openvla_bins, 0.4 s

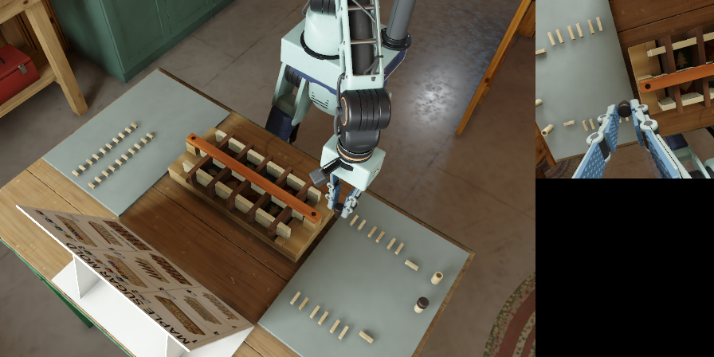R 149 52 976, -1 57 82, -80 -50 34, 21. Base. Camera 999, 1 -57 -82

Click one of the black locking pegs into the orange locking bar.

95 122 146 128 128 128 25 128 128 128
